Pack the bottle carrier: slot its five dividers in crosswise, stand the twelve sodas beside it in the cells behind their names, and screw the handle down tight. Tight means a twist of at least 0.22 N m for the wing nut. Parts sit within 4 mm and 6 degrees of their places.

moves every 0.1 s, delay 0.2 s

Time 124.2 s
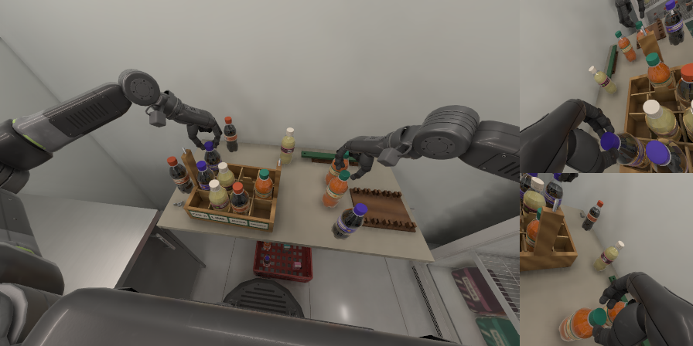C549 R563594335500600500450500587030t515524624i524569626m506569625r490540565l478539559e632541259 L459591359501600501409501458019t515471624i524436625m506436625r490457556l478458551e381553296 E507550

R500501499i500494500m500495500 Lt500501500i500499500
Rt500499500i500499500m500495500 Lt500501500i500498500m500498500
Rt500506499i499496499m500498499 Lt500502500i500498500m500498500
Rt501515496i499493497m500495497r500501498l501500498 Lt500505500i500495500m500495500r500500501l500500501
Rt501519495i499492497m500494497r500500497 Li500495500m500495500r500502503l500502504
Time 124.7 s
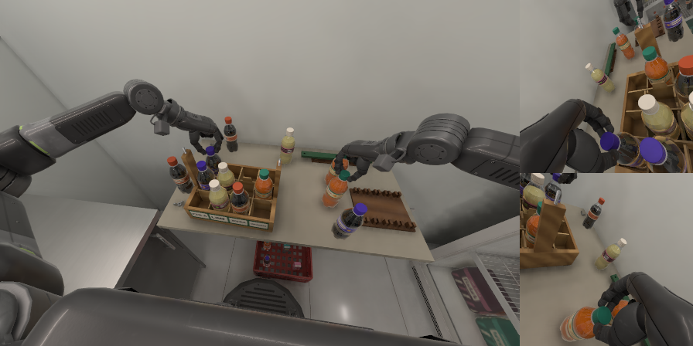C549 R563597335500600500450500587022t515526625i524563626m506563626r490540565l478539559e632542260 L459595359501600502409502458023t515473624i524434625m506435625r490457556l478458551e381555296 E507550

Rt501514496i499493498m500495498l501501497 Lr500503504l500501503
Rt501515496i499492498m500494498r500500497 Lm501498500r500502507l501502505
R499495498r500500497l500500498 L500494499l500500503
R495486496500499500500t501515496l500500498e499491500 L500484499r500500504l500500503
R488477493500498500500t501516496m499493497r500500497l500500498 L505476501r500500502l500500502
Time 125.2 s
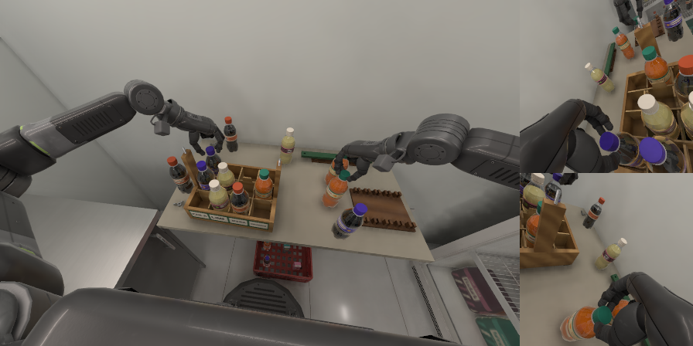C549 R563597335500600500450500587020t515528624i524563625m506563625r491540562l479540556e632542260 L459595358501600502409501458033t515477624i524429625m506429625r490460561l478460555e381555296 E507550

R478473488501496500500t502518495i498490497m499492497l500501498 L513475504r500500502l501501503e510488513
R467473484500494500500t502520494m499491496r499501497l500501498 L524480508l501500501e517489520
R460475482500493500500i498489496l500501498 L537486513l501500501
R456477481500493500500l500501498 L546492517500498500500l500500501
R454480478500493500500r500501499 L551496521500496500500l500501501
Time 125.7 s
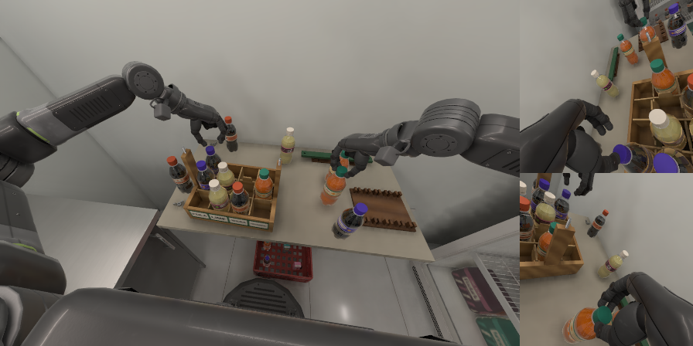C549 R555588331500600500446500584019t515528624i524562626m506563625r490540558l479541553e631537262 L464586361501600502409501458034t515478624i524429625m507429625r490460566l479460559e384550300 E507550

R453481477500493500500 L552499521500494500500
R452482478500492500500e477478528 L551500520500493500500
R450483481500492500500r500501499e472477531 L549501519500493500500
R448482484500492501500e467477532 L548502518501493500500
R448483489500494501500e463479532 L548504518501493500500
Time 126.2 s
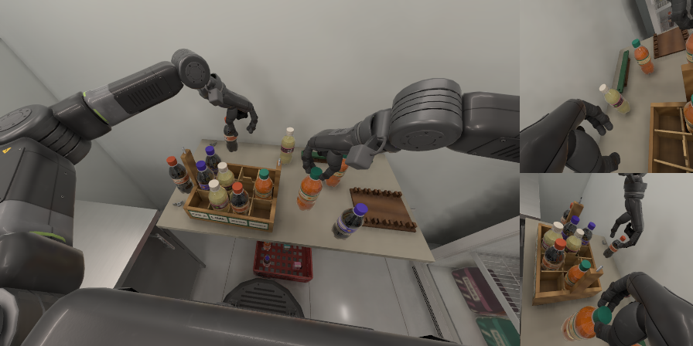C549 R532578320501600500436500577019t515528624i524562625m505563625r490542557l478542551e622529274 L489585370500600500413500452034t515478624i524429625m507429625r490460566l479461560e404549315 E507550

R451485496e461482530 L548506520501493500500
R457488500500499500500e462484526 L550506521500493500500
R465490502e468488519 L548507519500493500500
R477492502e479492512 L542505516501494500500
Re491497505 L534503513501495500500
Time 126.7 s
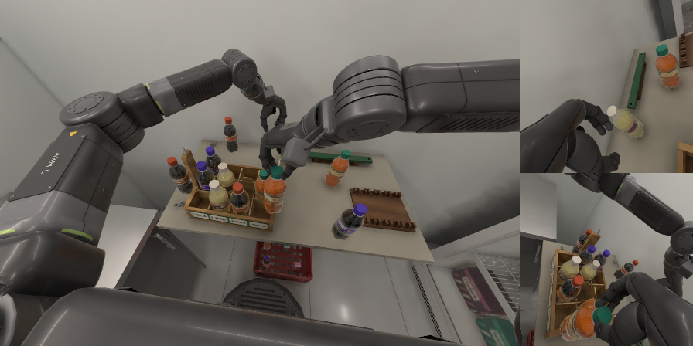C549 R508572317500600500430500571019t515528624i524562625m505563625r490542556l478542551e603519290 L514588381500600499419499442034t515478624i524429625m507429625r490460566l479461560e429548325 E507550

R497497499 L524500510
L512500504501498500500
hold
L498499499
hold
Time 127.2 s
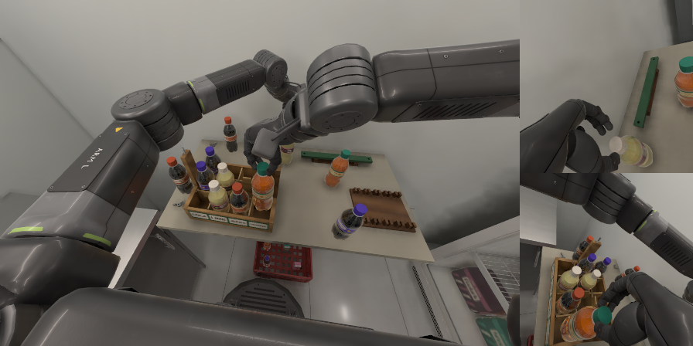C549 R501570317500600500430500571019t515528624i524562625m505563625r490542556l478542551e597516293 L529589387499600499423499436034t515478624i524429625m507429625r490460566l479461560e446547326 E507550

hold
hold
L500499500
R500499499 L499499500
hold
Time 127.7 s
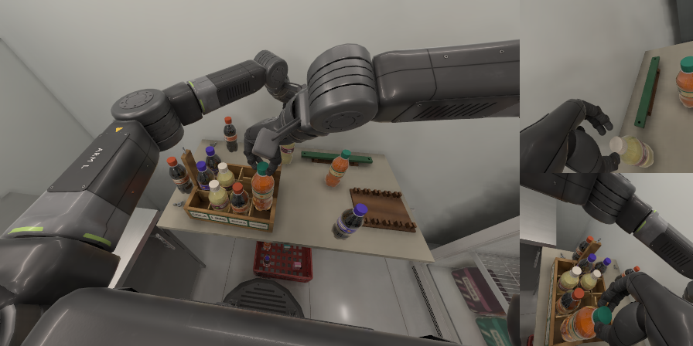C549 R501570317500600500430500571019t515528624i524562625m505563625r490542556l478542551e597516292 L529589387500600500423500436034t515478624i524429625m507429625r490460566l479461560e446547326 E507550

hold
R499498499
hold
R499499499t503520494r500501500
R498506498500500501500
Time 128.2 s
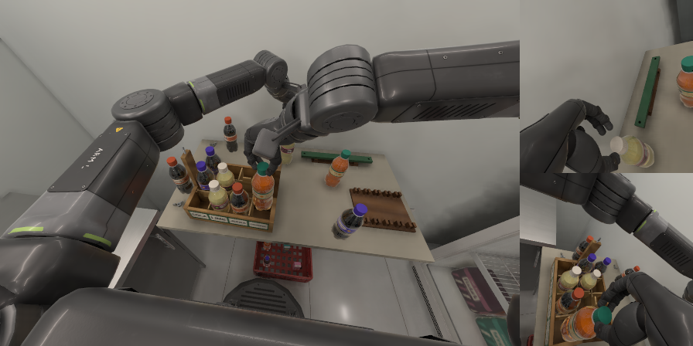C549 R501570318500600500430500571019t515528624i524562625m505563625r490542556l478542551e597516293 L529590387499600500423500436034t515478624i524429625m507429625r490460566l479461560e446547326 E507550

R497515498499500501500
R497524498
R498528498 L499500499
R499532499 L500506499
R499533499e497518509 L500513499t500498500i500502500m500502500
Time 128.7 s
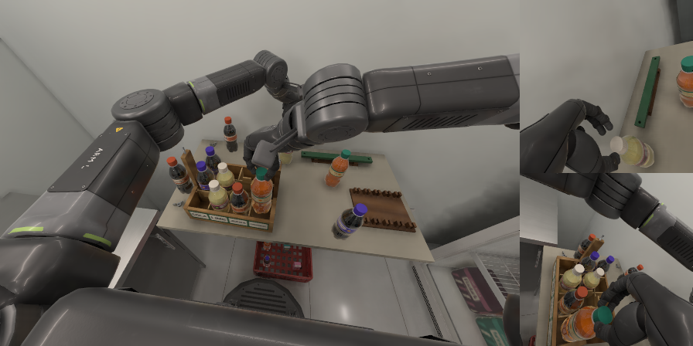C549 R501576317499600499430500571019t516528624i524562625m505563625r490543556l478542551e597519295 L529590387499600500423500436034t515478624i524429625m507429625r490460566l479461560e446547327 E507550

R499531499e497517508 L500517499t500499500i500501500m500501500
R499526498t502516495i498491497m500493497e499514506 L499516500t501493499i500503499m500503499r500500499l500500499
R499517498t501506499i499497499m500497499 L499512500t500497500i500503500m500504500r499500500l501500500
Rt500499500i500501500m500501500 L499506499t500496500i500504500m500504500
R499500499t500499500i500501500 Lm500504501r500500501
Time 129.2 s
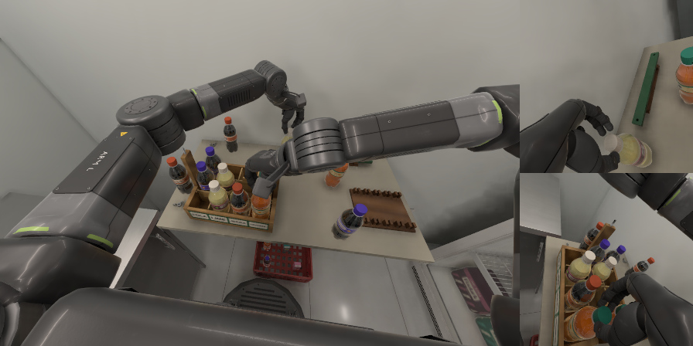C550 R500592317499600499430500571019t516528624i524562625m505563625r490543556l478542551e596528299 L529596388499600500423499436030t515476624i524430625m507430625r490460566l479461560e446551326 E507550

Rt500499500i500502500m500502500 Lt500497500i500504500m500504500
Rt500498500i500502500m500502500 Lt500502500i500504500m499500500
R500500499t500495500i500506500m500506500r500500501l500500501 Lt500499500i499500500m500502499
Rt499494500i500507500m500506500r500499502l500499501 Lt501490498i499502499m500505498r500500498l500500498
Rt499496500m501505500r500498506l501498505 Lt502484496i499504498m500507497r500500497l500500497
